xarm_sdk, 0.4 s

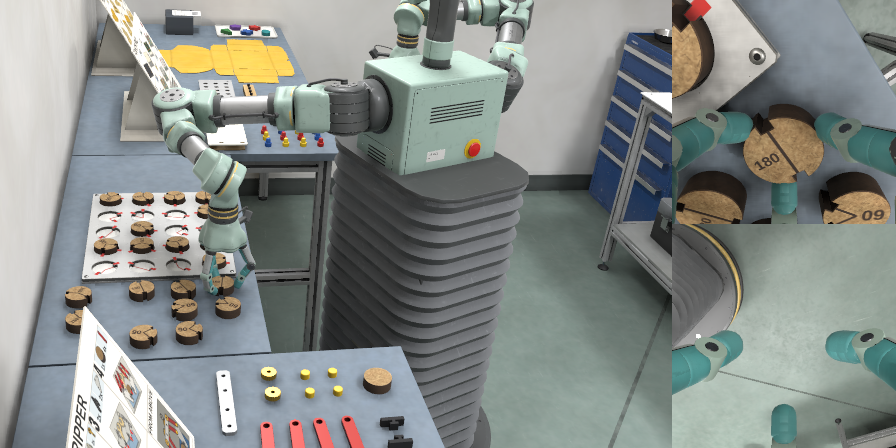R 432 -237 179, 0 0 -100, 27 -96 0, 59, tips 0 -38 147, 33 19 147, -33 19 146. L -12 522 21, 0 0 -100, -49 -87 0, 45, tips 0 30 146, 26 -15 146, -27 -15 146. Base. Camera -1297 1136 932, 73 -50 -47, -53 -84 8
right.set_servo_cartesian([431.6, -236.5, 179.2, -180.0, -0.1, 15.7])
right.set_gripper_position(354)
right.move_thumb(0.0, -37.5, 146.8)
right.move_index(32.6, 19.2, 146.5)
right.move_middle(-32.5, 18.7, 146.4)
left.set_servo_cartesian([-12.3, 522.3, 21.3, 179.8, 0.2, -29.5])
left.set_gripper_position(269)
left.move_thumb(0.0, 30.0, 145.9)
left.move_index(26.4, -15.3, 145.7)
left.move_middle(-26.9, -15.3, 145.8)
base.move(0.0, 0.0, 0.0)

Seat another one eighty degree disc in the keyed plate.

right.set_servo_cartesian([431.4, -236.6, 179.2, -180.0, -0.1, 15.7])
right.set_gripper_position(355)
right.move_thumb(0.0, -37.5, 146.9)
right.move_index(31.9, 18.6, 146.5)
right.move_middle(-31.8, 18.5, 146.4)
left.set_servo_cartesian([-10.0, 523.5, 37.7, 179.8, 0.2, -29.5])
left.set_gripper_position(179)
left.move_thumb(0.0, 19.2, 142.0)
left.move_index(11.5, -6.9, 139.5)
left.move_middle(-11.9, -6.9, 139.7)
